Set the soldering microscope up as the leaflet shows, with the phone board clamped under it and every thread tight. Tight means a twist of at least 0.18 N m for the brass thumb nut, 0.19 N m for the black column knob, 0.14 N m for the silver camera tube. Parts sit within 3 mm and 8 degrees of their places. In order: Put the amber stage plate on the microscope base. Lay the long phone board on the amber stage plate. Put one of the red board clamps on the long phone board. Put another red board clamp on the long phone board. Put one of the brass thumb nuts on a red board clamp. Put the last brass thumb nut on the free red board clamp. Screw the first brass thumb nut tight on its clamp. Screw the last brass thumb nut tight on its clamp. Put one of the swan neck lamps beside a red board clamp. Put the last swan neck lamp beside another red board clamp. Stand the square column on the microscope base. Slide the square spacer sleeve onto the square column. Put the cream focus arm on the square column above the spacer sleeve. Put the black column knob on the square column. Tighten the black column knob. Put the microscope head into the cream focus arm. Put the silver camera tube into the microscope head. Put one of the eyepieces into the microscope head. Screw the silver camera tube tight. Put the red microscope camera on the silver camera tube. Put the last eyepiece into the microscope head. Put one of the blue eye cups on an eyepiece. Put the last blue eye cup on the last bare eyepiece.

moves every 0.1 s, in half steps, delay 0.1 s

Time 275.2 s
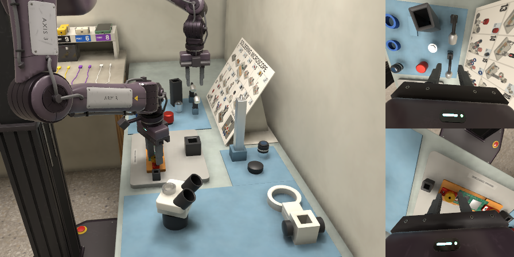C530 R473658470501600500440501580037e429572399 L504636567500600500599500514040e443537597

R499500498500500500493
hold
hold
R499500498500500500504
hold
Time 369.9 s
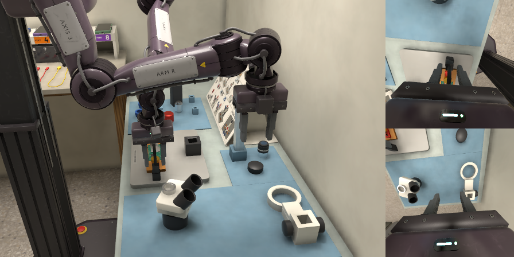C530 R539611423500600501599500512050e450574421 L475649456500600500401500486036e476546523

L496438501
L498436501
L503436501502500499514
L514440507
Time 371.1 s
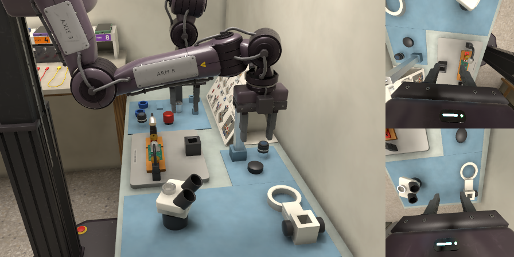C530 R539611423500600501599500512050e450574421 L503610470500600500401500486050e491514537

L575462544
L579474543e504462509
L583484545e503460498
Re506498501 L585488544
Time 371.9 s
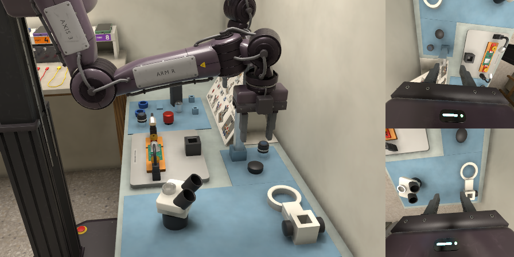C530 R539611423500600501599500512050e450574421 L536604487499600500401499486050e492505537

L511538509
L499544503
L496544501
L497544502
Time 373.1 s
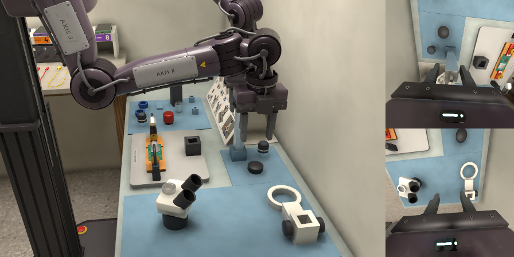C530 R539611423500600501599500512050e450574421 L539625488500600500401500486050e490518530

hold
hold
hold
L495498503
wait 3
L494502502500500500494
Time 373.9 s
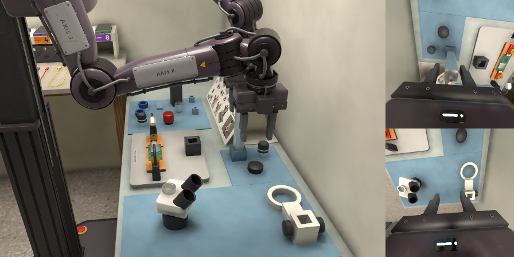C530 R539611423500600501599500512050e450574421 L539625488500600500401500486050e490518530

L493506500500500500490
L492508498
L494508499500500500489
L496508501
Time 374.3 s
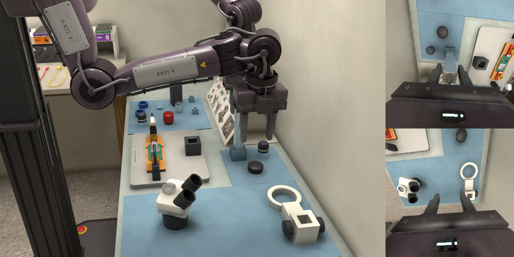C530 R539611423500600501599500512050e450574421 L539627488499600500401499486036e489519529

L497506502
hold
hold
L494498502499500498476
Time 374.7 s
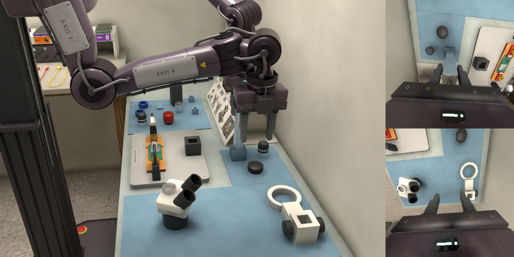C530 R539611423500600501599500512050e450574421 L539628488500600500401500486030e489520529

hold
L497500502500500500500
hold
hold
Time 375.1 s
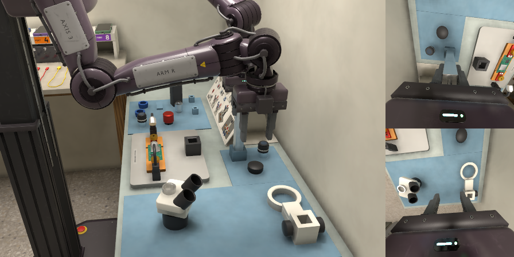C530 R539611423500600501599500512050e450574421 L539628488500600500401500486028e489520529

hold
hold
L497494502
L495488503
L498480504
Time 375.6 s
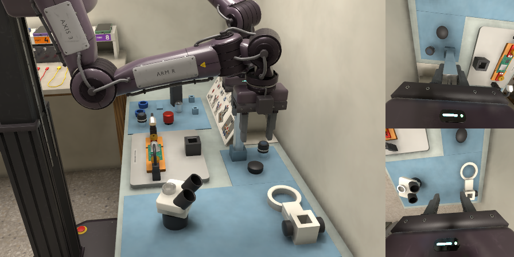C530 R539612423500600501599500512050e450574421 L538627488500600500401500486028e489519530

L498472504
L495466503
L495460503
L497460502
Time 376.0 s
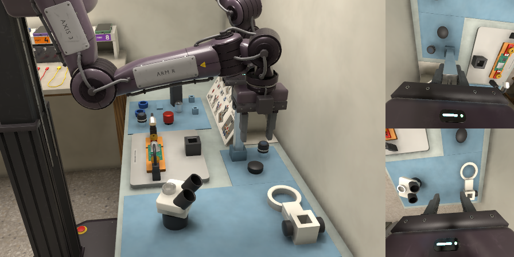C530 R539611423500600501599500512050e450574421 L538621488500600500401500486028e490515533

L497458499
L496452501
L491448501
L473460503
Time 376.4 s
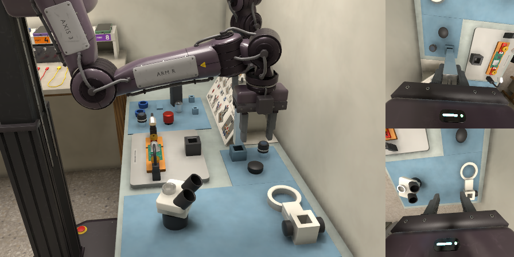C530 R539612423500600501599500512050e450574421 L538611488500600500401500486028e491509536

L451478506
L435488507
L426494508
L426498508
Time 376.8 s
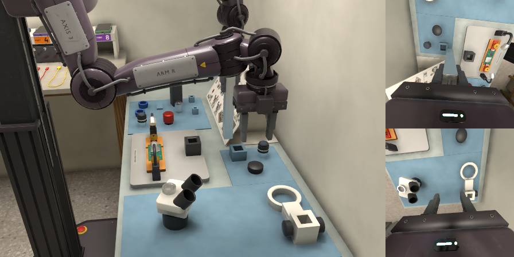C530 R539611424500600501599500512050e450574421 L525609489500600500401500486028e491507546

L427498506
L427498506
L428496507
L431498508
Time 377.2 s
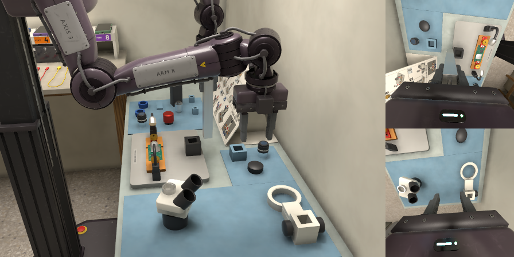C530 R539611423500600501599500512050e450574421 L508609490500600500401500486028e489507554

L438500508
L461504507
L485506503
L497504499
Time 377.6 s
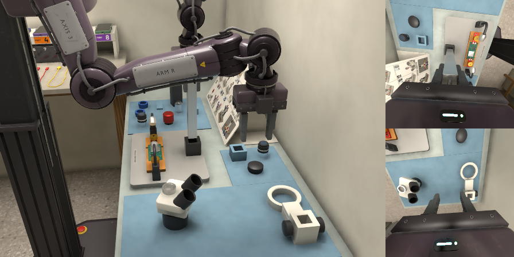C530 R539611424500600500599500512050e450574421 L501610491500600500401500486028e488509556

L500502500
hold
hold
hold
hold
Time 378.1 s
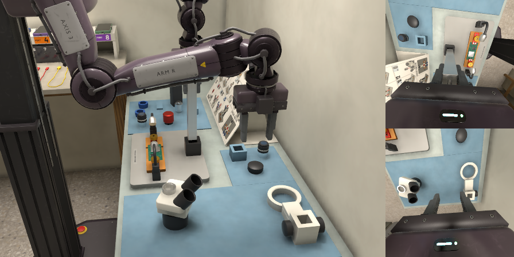C530 R539611423500600500599500512050e450574421 L501611491500600500401500486028e489509556

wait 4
L498496501
hold
hold
L497498499
hold
L500500500
L500500500
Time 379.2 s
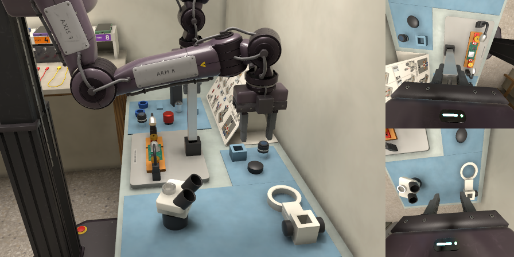C530 R539611423500600500599500512050e450574421 L502611491500600500401500486028e489510556

L497502499
L496502501
L497502502
L498502501
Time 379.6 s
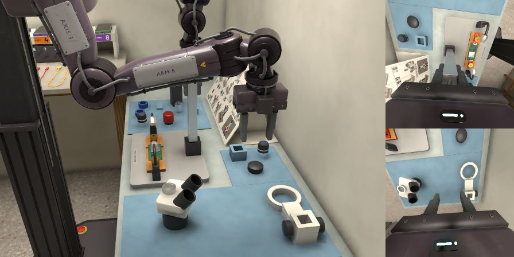C530 R539611423500600500599500512050e450574421 L502612491500600500401500486028e489510555

L498502501
L498504501
L497506499
L497506499
